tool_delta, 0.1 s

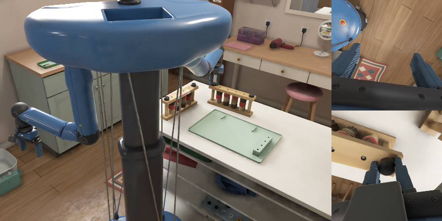R 323 826 1706, 0 100 0, -99 0 11, 31. L -623 904 1104, 0 100 0, -90 0 43, 94. Base. Camera 1768, 1 52 86, 100 -2 0

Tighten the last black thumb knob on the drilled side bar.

R501500499500500500514 L500500500 B500500500
